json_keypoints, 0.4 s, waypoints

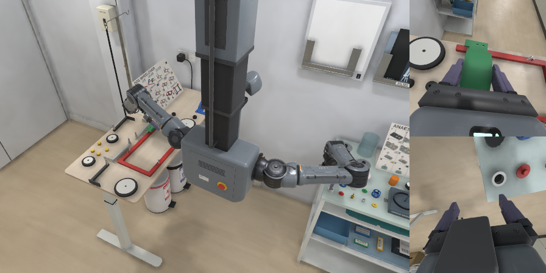R 436 -441 865, 0 0 -100, 0 -100 0, 94. L 293 574 996, 2 -79 -62, -100 -3 0, 63. Base. Camera -884 -430 2228, 65 38 -66, 50 -87 -1
{"right": {"points": [436.1, -440.6, 984.6, 436.1, -383.6, 864.7, 436.0, -497.6, 864.6]}, "left": {"points": [290.1, 668.4, 1070.7, 250.8, 572.9, 996.5, 334.2, 575.2, 996.4]}, "base": [0.0, 0.0, 0.000]}

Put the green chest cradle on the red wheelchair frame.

{"right": {"points": [436.0, -440.5, 985.1, 436.0, -383.5, 865.1, 435.9, -497.5, 865.0]}, "left": {"points": [290.1, 668.6, 1061.5, 256.2, 572.9, 987.7, 329.6, 575.4, 987.4]}}
